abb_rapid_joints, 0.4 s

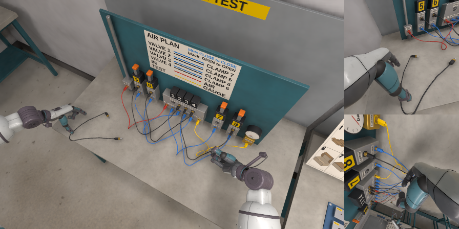R joints 90 57 -52 85 116 -71 118, 827 -262 975, 20 98 -3, 0 -3 -100, 8, tips 24 38 133, 26 78 135, 9 54 93. L joints 86 88 -68 112 75 -38 42, 667 465 860, 4 -31 -95, -99 -11 -1, 71, tips 21 4 153, 21 -120 155, 9 -55 93. Torso joints 373. Base. Camera 467 -288 1949, 40 25 -88, 48 -87 -3
T_ROB_R: MoveAbsJ [90.0,56.7,-52.3,84.6,116.2,-70.8,118.1], vmax, fine, tool0;
T_ROB_R: g_MoveTo 8.0;
T_ROB_R: Set_thumb [24.1,37.8,133.2];
T_ROB_R: Set_index [26.4,78.4,135.3];
T_ROB_R: Set_middle [8.9,54.0,92.6];
T_ROB_L: MoveAbsJ [86.3,87.7,-67.7,112.0,74.8,-38.3,41.7], vmax, fine, tool0;
T_ROB_L: g_MoveTo 71.2;
T_ROB_L: Set_thumb [21.4,4.1,153.4];
T_ROB_L: Set_index [21.4,-120.4,154.9];
T_ROB_L: Set_middle [8.8,-54.6,93.2];
Set_torso [373.3];
Set_base [0.0,0.0,0.0];

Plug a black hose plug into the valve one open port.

T_ROB_R: MoveAbsJ [90.0,56.6,-52.3,84.5,116.2,-70.8,118.1], vmax, fine, tool0;
T_ROB_R: g_MoveTo 7.8;
T_ROB_R: Set_thumb [24.1,38.0,133.2];
T_ROB_R: Set_index [26.4,78.3,135.3];
T_ROB_R: Set_middle [8.9,54.0,92.7];
T_ROB_L: MoveAbsJ [86.8,86.2,-67.0,110.2,77.1,-39.2,38.3], vmax, fine, tool0;
T_ROB_L: g_MoveTo 65.4;
T_ROB_L: Set_thumb [21.3,-1.1,153.4];
T_ROB_L: Set_index [21.4,-114.7,154.6];
T_ROB_L: Set_middle [8.8,-54.7,93.3];
Set_base [0.1,0.0,0.0];
